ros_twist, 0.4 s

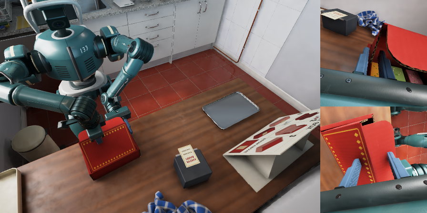R 494 -21 1019, -22 -1 -97, -97 -4 22, 57. L 501 100 955, 98 7 -17, 8 -100 4, 20. Base. Camera 963 12 1637, -58 32 -75, 47 88 1

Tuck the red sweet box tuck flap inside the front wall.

right_twist: {linear: {x: 0.000, y: 0.000, z: 0.000}, angular: {x: 0.00, y: 0.00, z: 0.00}}
right_gripper: {position: 0.057}
left_twist: {linear: {x: -0.046, y: -0.004, z: 0.006}, angular: {x: -0.03, y: 0.08, z: 0.02}}
left_gripper: {position: 0.020}
cmd_vel: {linear: {x: 0.000, y: 0.000}, angular: {z: 0.000}}
